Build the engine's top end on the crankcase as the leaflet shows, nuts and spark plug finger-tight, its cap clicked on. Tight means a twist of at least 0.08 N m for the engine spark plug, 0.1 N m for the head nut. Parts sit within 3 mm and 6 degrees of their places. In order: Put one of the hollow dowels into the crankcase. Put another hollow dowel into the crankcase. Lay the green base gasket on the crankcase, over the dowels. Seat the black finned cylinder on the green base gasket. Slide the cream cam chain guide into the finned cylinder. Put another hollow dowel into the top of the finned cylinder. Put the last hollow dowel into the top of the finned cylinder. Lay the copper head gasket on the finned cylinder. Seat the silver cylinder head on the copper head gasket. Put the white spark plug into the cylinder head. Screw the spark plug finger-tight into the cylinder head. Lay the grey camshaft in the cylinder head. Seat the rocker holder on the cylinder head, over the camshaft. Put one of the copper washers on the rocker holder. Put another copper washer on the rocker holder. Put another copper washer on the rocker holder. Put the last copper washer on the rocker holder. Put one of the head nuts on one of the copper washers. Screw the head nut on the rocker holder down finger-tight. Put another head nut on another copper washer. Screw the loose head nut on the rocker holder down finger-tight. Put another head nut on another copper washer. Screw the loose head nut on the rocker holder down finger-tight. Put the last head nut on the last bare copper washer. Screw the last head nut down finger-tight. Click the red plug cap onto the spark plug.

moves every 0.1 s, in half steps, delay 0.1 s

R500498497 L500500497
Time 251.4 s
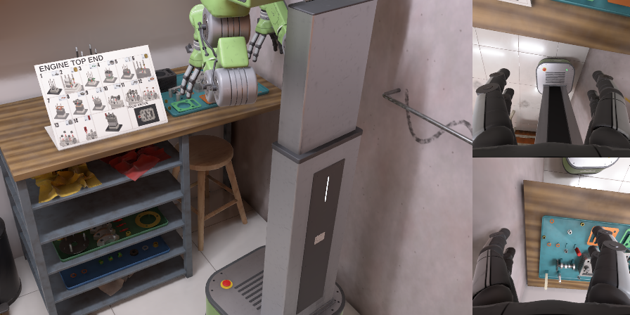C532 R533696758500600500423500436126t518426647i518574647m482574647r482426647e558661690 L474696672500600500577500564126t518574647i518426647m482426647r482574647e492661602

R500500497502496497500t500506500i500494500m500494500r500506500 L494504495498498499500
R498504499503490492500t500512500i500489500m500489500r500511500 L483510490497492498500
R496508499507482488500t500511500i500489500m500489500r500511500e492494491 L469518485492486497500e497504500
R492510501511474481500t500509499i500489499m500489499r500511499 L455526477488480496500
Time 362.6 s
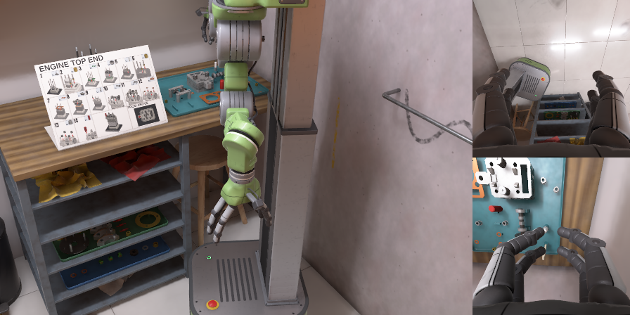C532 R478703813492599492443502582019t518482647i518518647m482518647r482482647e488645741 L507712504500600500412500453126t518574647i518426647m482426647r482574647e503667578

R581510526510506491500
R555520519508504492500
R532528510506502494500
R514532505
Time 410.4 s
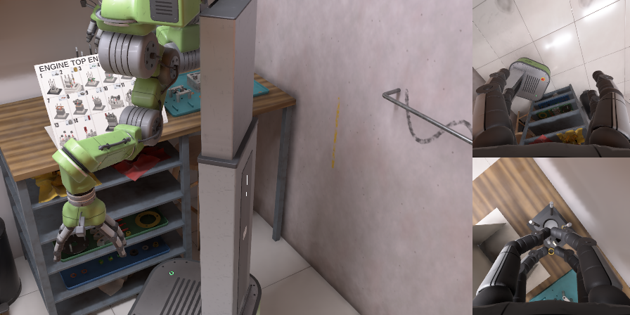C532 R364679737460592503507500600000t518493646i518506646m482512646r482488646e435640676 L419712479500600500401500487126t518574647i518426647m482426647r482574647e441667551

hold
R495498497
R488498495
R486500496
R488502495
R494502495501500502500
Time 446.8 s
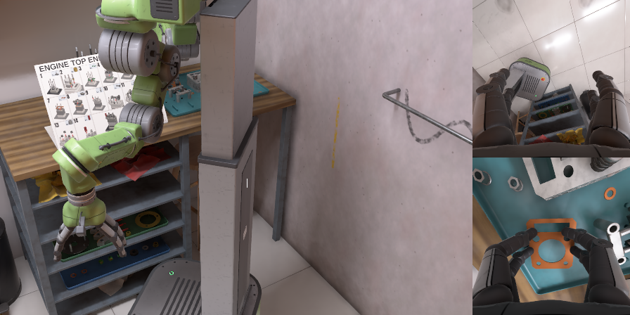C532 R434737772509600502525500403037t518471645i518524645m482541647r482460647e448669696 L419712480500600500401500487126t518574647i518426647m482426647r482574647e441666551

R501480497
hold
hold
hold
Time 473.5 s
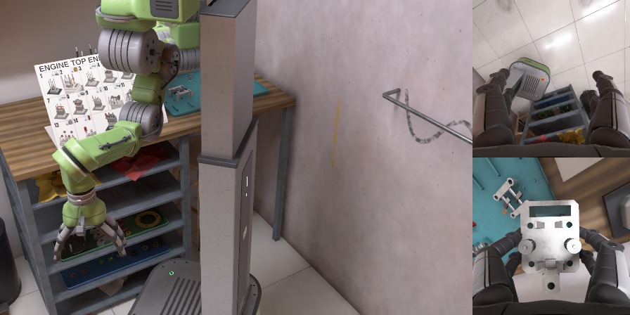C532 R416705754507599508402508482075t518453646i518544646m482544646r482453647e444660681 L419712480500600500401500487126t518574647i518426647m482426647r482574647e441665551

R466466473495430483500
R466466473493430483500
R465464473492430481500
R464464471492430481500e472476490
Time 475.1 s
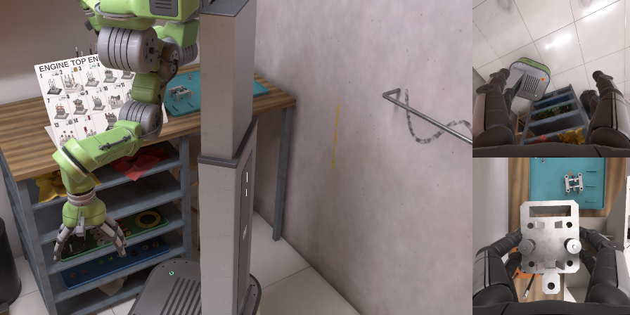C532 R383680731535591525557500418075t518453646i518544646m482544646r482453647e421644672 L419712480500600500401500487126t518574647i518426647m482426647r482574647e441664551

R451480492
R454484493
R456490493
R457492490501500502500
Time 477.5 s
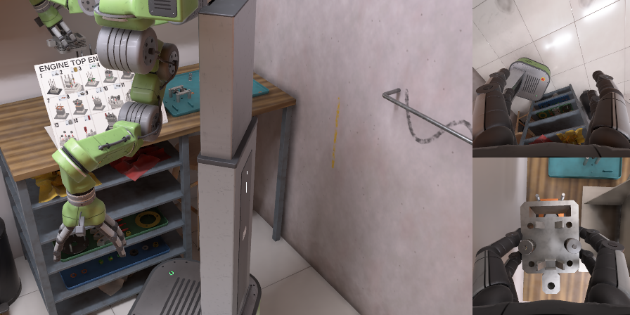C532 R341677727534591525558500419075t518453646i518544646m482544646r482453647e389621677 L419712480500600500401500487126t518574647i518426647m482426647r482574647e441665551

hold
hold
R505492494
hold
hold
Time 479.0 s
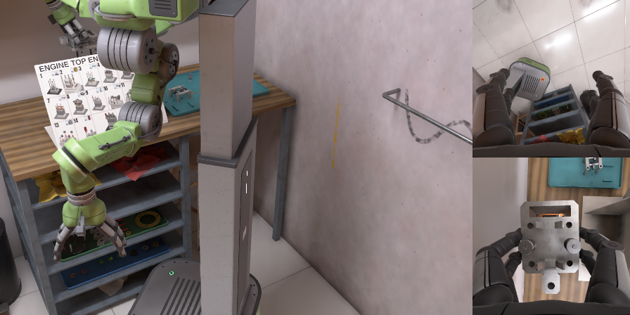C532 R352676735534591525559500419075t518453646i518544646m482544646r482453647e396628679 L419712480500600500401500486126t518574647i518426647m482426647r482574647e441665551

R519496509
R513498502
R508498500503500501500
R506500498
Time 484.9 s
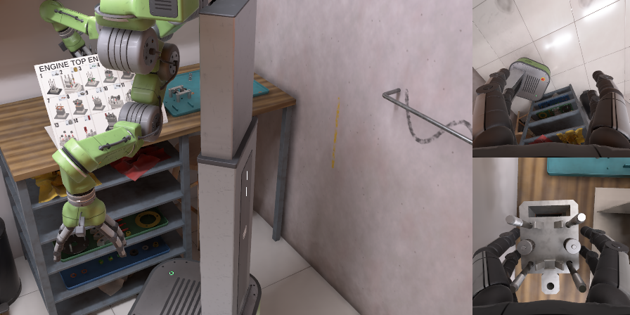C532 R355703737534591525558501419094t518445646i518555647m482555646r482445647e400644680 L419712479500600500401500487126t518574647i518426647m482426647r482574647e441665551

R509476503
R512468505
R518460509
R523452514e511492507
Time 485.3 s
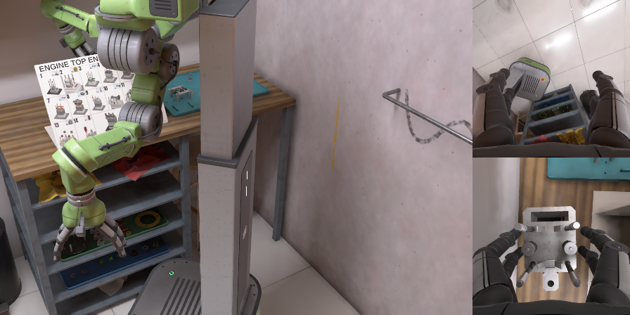C532 R357699738534591526559501419094t518445646i518555647m482555646r482445647e401643680 L419712479500600500401500487126t518574647i518426647m482426647r482574647e441665551

R531462518e516500510
R539480526e521510512
R547494530
R550498533
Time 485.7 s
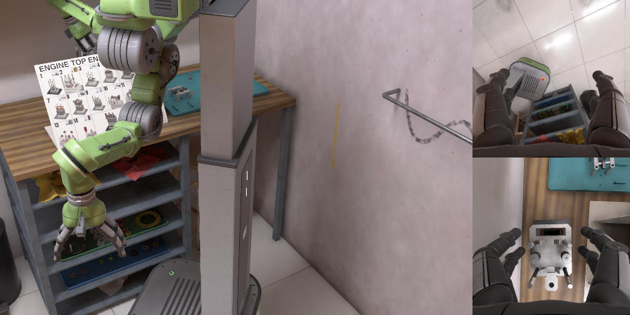C532 R362692742533591526559501419094t518445646i518555647m482555646r482445647e404644682 L419712479500600500401500486126t518574647i518426647m482426647r482574647e441665551

R550498533
R547498531
R542498527
R531498520
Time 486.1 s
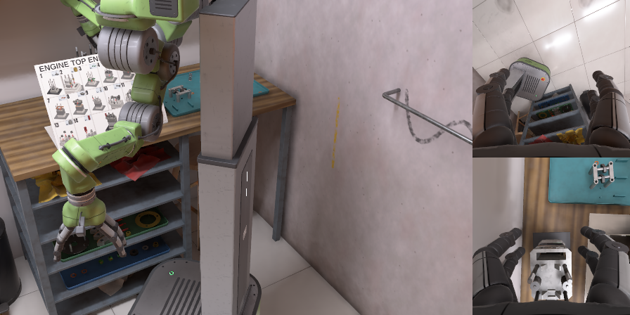C532 R372692749533591525558501419094t518445646i518555647m482555646r482445647e410647685 L419712480500600500401500487126t518574647i518426647m482426647r482574647e441665551

R520498511
hold
R504498499
hold
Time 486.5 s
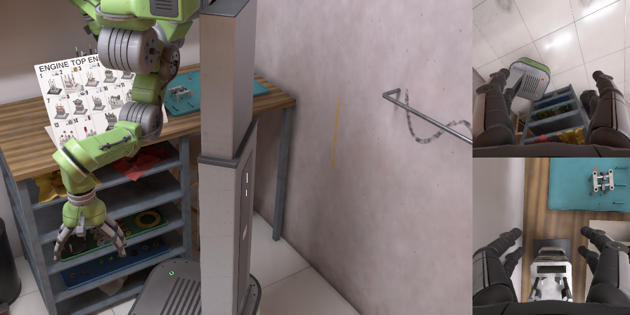C532 R377692753534591525559501419094t518445646i518555647m482555646r482445647e412648686 L419712480500600500401500486126t518574647i518426647m482426647r482574647e441665551

hold
hold
hold
R500500500
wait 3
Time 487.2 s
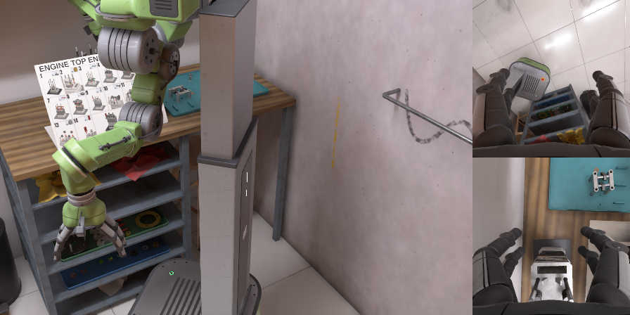C532 R377692753534591525558501419094t518445646i518555647m482555646r482445647e412648686 L419712479500600500401500487126t518574647i518426647m482426647r482574647e441665551

R513496502495500506500t500503500i500497500m500497500r500502500
R529494506492502509500t500509500i500492500m500491500r500508500
R549490510488502514500t500512500i500488500m500488500r500511500
R564486512483502520500t500510500i500488500m500488500r500511500
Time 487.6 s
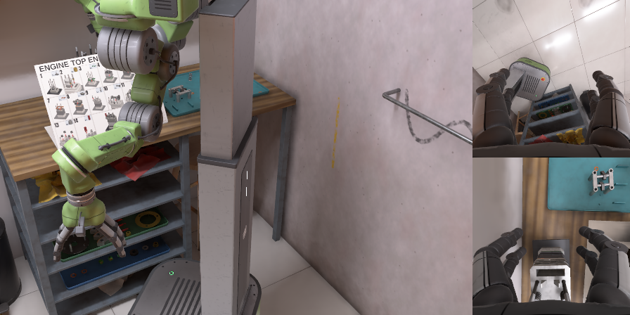C532 R380692754530593522558500418084t518450646i518550647m482550646r482449647e415649687 L419712479500600500401500487126t518574647i518426647m482426647r482574647e441665551

R580484515479502527500t500506500i500488500m500488500r500511500
R588484515478500530500t500503500i500488500m500488500r500512500
R583486512481500527500t500504500i500488500m500488500r500512500
R570488510484502522500t500507500i500488500m500488500r500512500
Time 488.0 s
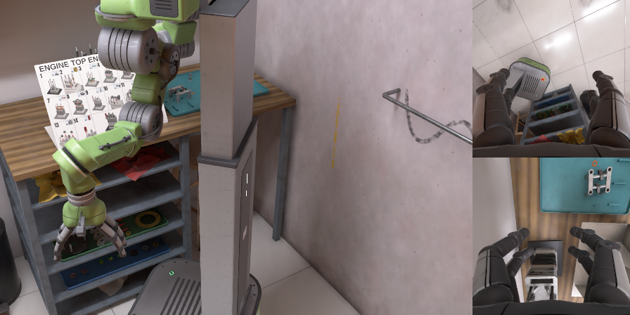C532 R396689757511599508558500418062t518458646i518536647m482536647r482462647e428649690 L419712480500600500401500486126t518574647i518426647m482426647r482574647e441665551

R550490506488502516500t500511500i500488500m500488500r500512500
R534492502491500511500t500512500i500489500m500489500r500512500
R519494500t500512500i500495500m500495500r500506500
Rt500511500i500496500m500496500r500506500e507482496
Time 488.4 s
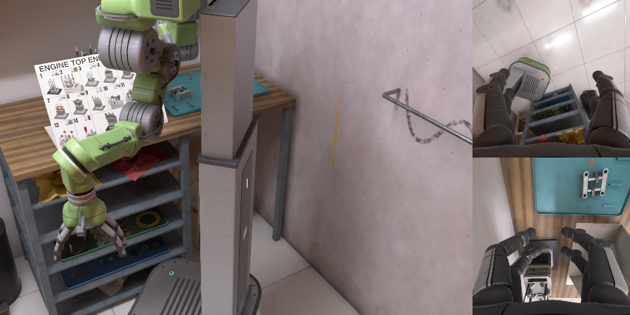C532 R405688758500600500557500418036t518470647i518523647m482523647r482476647e437648691 L419712480500600500401500486126t518574647i518426647m482426647r482574647e441665551

Rt500507498i500488496m500488496r500512496e503484497
Rt500501500i500498500m500498500r500502500
Rt500502499i500496499m500497499r500504499
Rt500511497i500488496m500489496r500513496 B499499501
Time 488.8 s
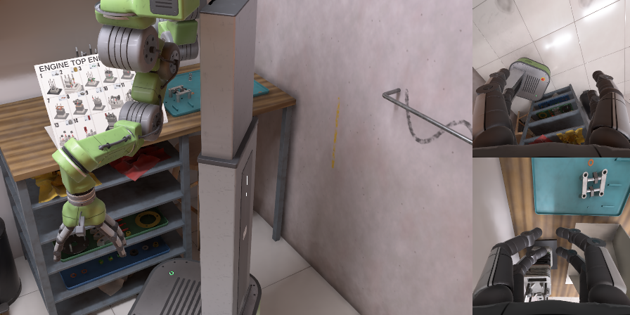C532 R405687758500600500557500418022t518478646i518516645m482516645r482483645e438646691 L419712480500600500401500487126t518574647i518426647m482426647r482574647e441664551

Rt500500501i500502501m500502501r500498501 B494495509
Rt500504499i500495498m500494498r500506498 B485486525
Rt500495502i500510503m500509503r500490503 B475476543
Rt500498501 B466468556
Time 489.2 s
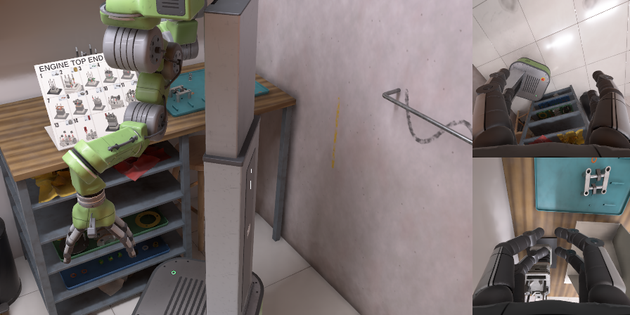C532 R401687756501600500561500421014t518483645i518513645m482513644r482487645e438646692 L428712479501600500402501482126t518574647i518426647m482426647r482574647e445664552

B461463564
B459461568
B461462566
R494502499500500500500 B466467557
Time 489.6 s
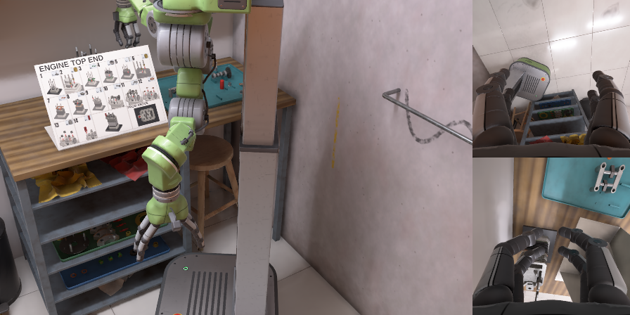C532 R392687753500600500575500434024t518480646i518520647m482519646r482480647e438646695 L470711486499600500407499464126t518574647i518426647m482426647r482574647e470664560

B474475544
B484485528
hold
hold
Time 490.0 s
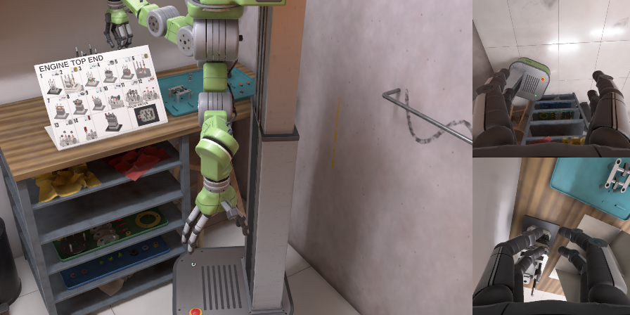C532 R385688751500600500582500443024t518480646i518520647m482520646r482480647e438646698 L493711494499600499412499453126t518574647i518426647m482426647r482574647e488664568

hold
hold
hold
hold
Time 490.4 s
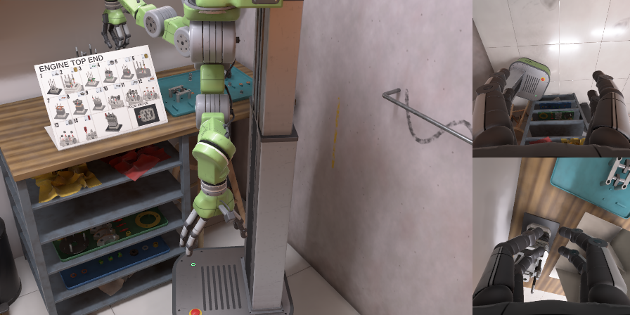C532 R383687749500600500582500442024t518480646i518520647m482520646r482480647e437646698 L491712492500600500412500453126t518574647i518426647m482426647r482574647e488664568

hold
hold
hold
R500498496
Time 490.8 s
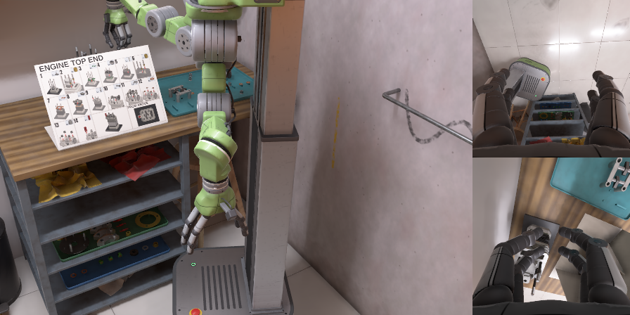C532 R384688750500600500582500442024t518480646i518520647m482520646r482480647e438646698 L492711493500600500412500453126t518574647i518426647m482426647r482574647e488664568

R502498498
R510500506500502500500
R521502515500506500500
R533506526500508500500
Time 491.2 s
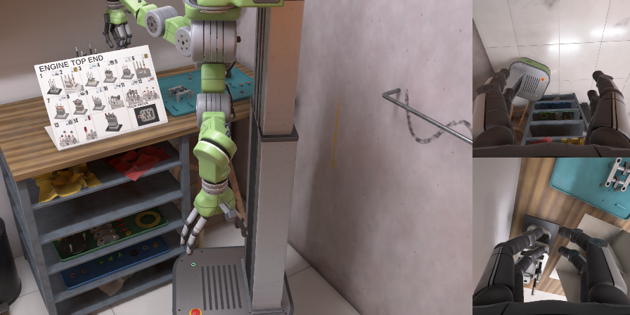C532 R385688751500600500581500442024t518480646i518520647m482520646r482480647e438646699 L492712493500600500412500453126t518574647i518426647m482426647r482574647e488664568

R544510536498512500500
R560516547498516500500
R575518554498520498500
R587522558498522498500
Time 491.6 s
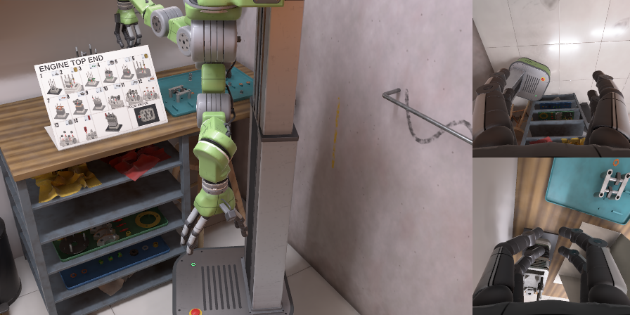C532 R395691760500600499575499434024t518480646i518520647m482520646r482480647e442647702 L492712493500600500412500453126t518574647i518426647m482426647r482574647e488664568

R595526561498522498500
R599528561498522498500
R601528561498524498500
R599530561498524498500
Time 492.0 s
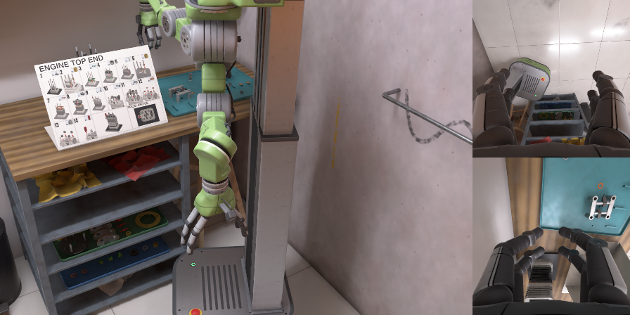C532 R415697773501600496563496422024t518480646i518520647m482520646r482480647e450649708 L492712493500600500412500453126t518574647i518426647m482426647r482574647e488664568

R597530561498522498500
R597528563500522498500
R597526563502524498500
R597522561502524500500
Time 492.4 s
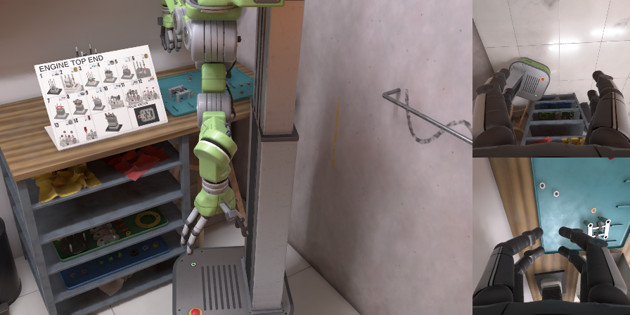C532 R436703786502600494549494413024t518480646i518520647m482520646r482480647e458650717 L492712493500600500412500453126t518574647i518426647m482426647r482574647e488664568

R599520561504526500500
R601518557506526500500
R601518553508524500500
R594516545508522500500
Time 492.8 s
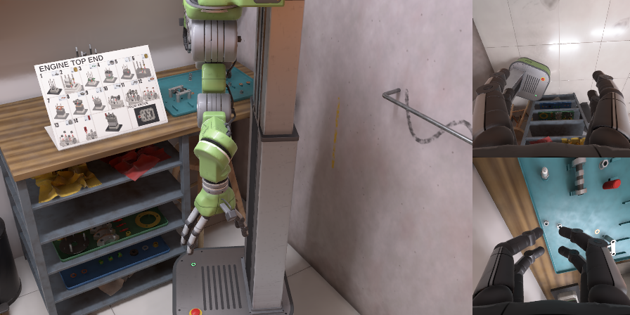C532 R457708799500600495531495405024t518480646i518520647m482520646r482480647e467649725 L492712493500600500412500453126t518574647i518426647m482426647r482574647e488664568

R582516534508520500500
R561520523508514500500
R539528514506508498500
R520530507504504498500
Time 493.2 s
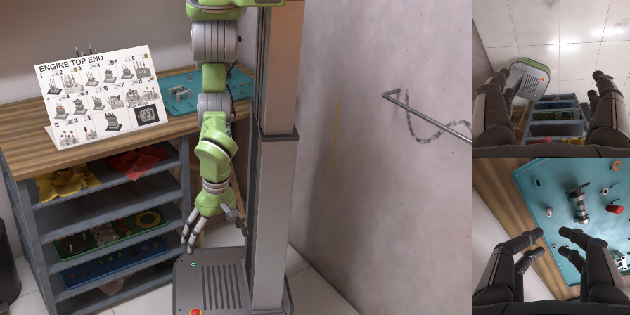C532 R473713806499600499519499402024t518480646i518520647m482520646r482480647e475648730 L492712493500600500412500453126t518574647i518426647m482426647r482574647e488664568

R506530502
R500526498
R498518498
hold
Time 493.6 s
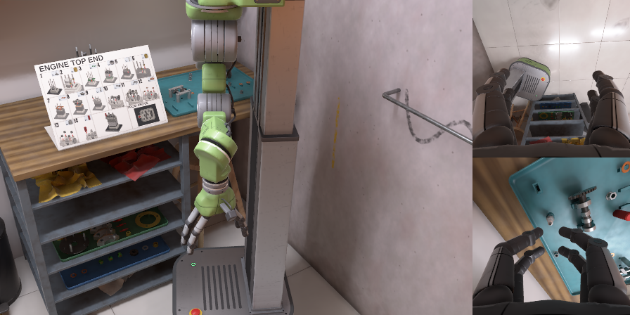C532 R474719807500600500518500402024t518480646i518520647m482520646r482480647e476650730 L492712493500600500412500453126t518574647i518426647m482426647r482574647e488664568

R500500498
hold
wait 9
R498498496
hold
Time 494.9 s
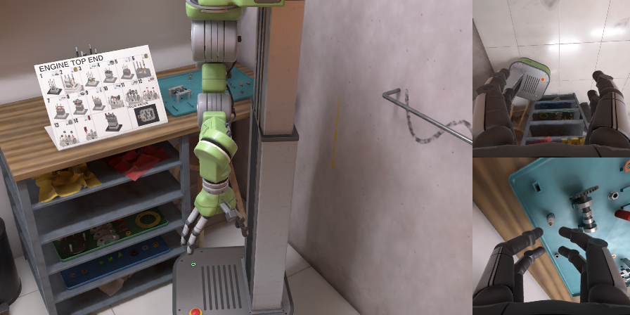C532 R474720807500600500518500402024t518480646i518520647m482520646r482480647e476651730 L492712493500600500412500453126t518574647i518426647m482426647r482574647e488664568

hold
hold
R508512500
R512522501
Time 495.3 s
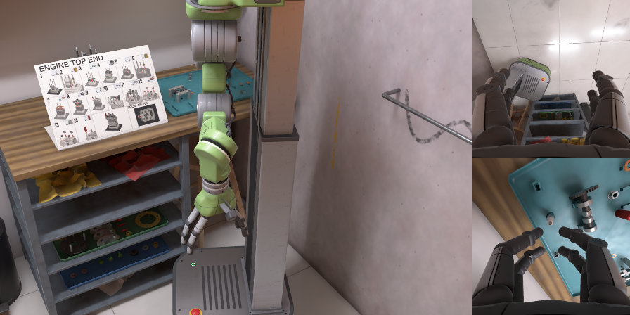C532 R474720807500600500518500402024t518480646i518520647m482520646r482480647e476651730 L492712493500600500412500453126t518574647i518426647m482426647r482574647e488664568

R510528501
R504528498
R502522498
R500514498
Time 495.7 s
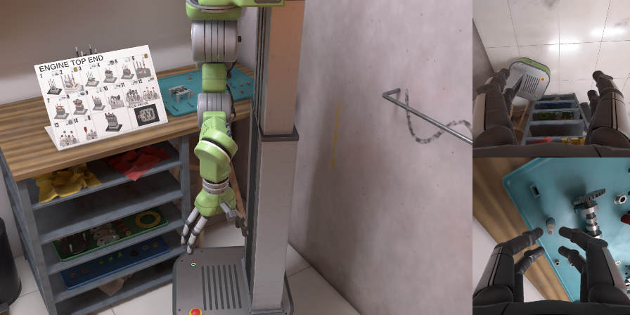C532 R476726807500600500518500402024t518480646i518520647m482520646r482480647e477651731 L492712493500600500412500453126t518574647i518426647m482426647r482574647e488664568

hold
hold
hold
Rt500505500i500495500m500496500r500505500
hold
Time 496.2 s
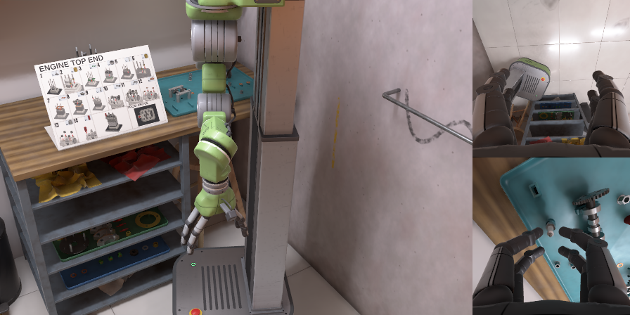C532 R476728807500600500518500402024t518480646i518520647m482520646r482480647e477651731 L492712493500600500412500453126t518574647i518426647m482426647r482574647e488664568

Ri500495500m500496500r500506500
Rt500505500i500495500m500495500r500506500
Ri500495500r500506500
Rt500505500i500495500m500495500r500506500
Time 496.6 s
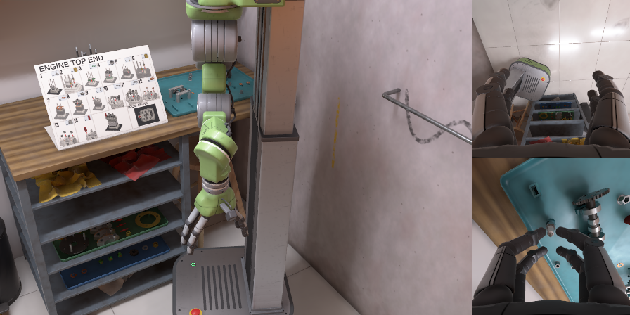C532 R476728807500600500518500402013t518486646i518515647m482515646r482486647e477651731 L492712493500600500412500453126t518574647i518426647m482426647r482574647e488664568

Rt500505500i500495500m500495500r500506500
Rt500499500i500499500m500495500r500506500
Rm500495500
Rt500499499m500495500
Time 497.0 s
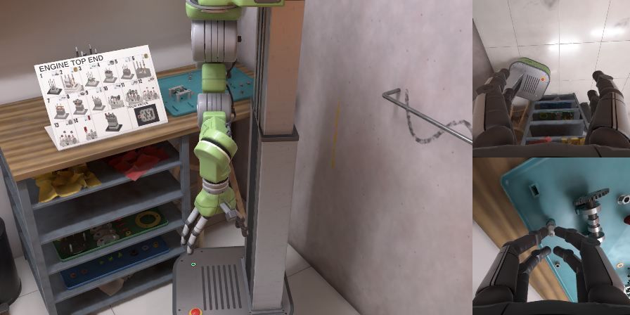C532 R476727807500600500518500402008t518489647i518512648m482510647r482493647e477651731 L492712493500600500412500453126t518574647i518426647m482426647r482574647e488664568

Rt500503499i500497499m500499499r500502499
Rt500507498i500491497m500494497r500508496
Rt500510496i500486494m500489494r500514493
Rt500511495i500483492m500486493r500516492
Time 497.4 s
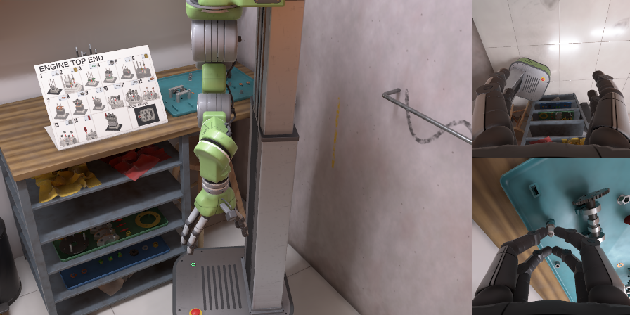C532 R476728807500600500518500402007t518488647i518511647m482508646r482495647e477651731 L492712493500600500412500453126t518574647i518426647m482426647r482574647e488664568

hold
R500494498t500510496i500484493
R500486498
R498476496
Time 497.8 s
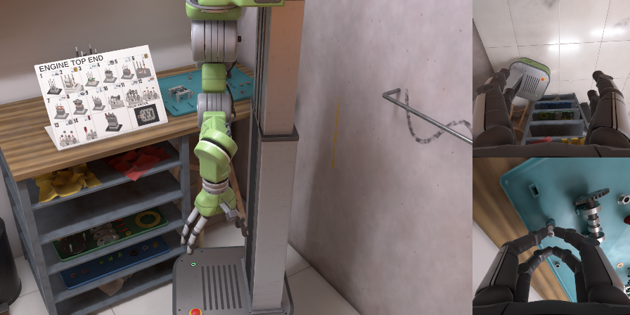C532 R476727807500600500518500402005t518489646i518510647m482507646r482496646e477651731 L492712493500600500412500453126t518574647i518426647m482426647r482574647e488664568

R498464496
R483460489498496500500
R461464480496488500500
R436472467492480500500
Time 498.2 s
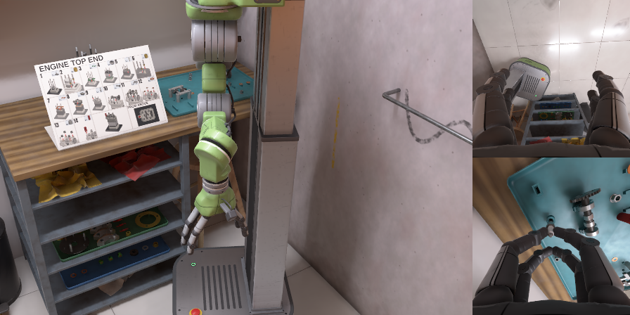C532 R474721807500600500519500402005t518489646i518510646m482507646r482496646e476651730 L492712493500600500412500453126t518574647i518426647m482426647r482574647e488664568

R414476456492472500500
R405478445492468500500e455518472
R399478439492464500500
R399474435494462500500
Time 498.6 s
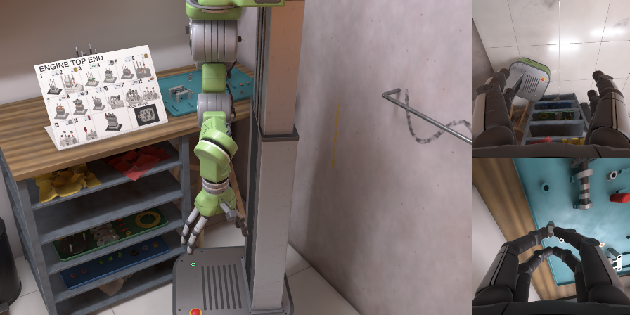C532 R458716798501600496537496407005t518489646i518510646m482507646r482496646e469654724 L492712493500600500412500453126t518574647i518426647m482426647r482574647e488664568

R403468431496462500500
R408464427496464500500
R410460427498464502500
R412456425500464502500
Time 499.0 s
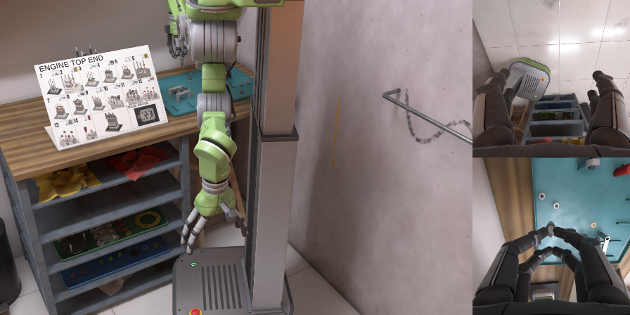C532 R437710784503600494561494421005t518489646i518510646m482507646r482496646e460656715 L492712493500600500412500453126t518574647i518426647m482426647r482574647e488664568

R416452424502464502500
R418448424504464502500
R420448424504464502500
R420448424504464504500
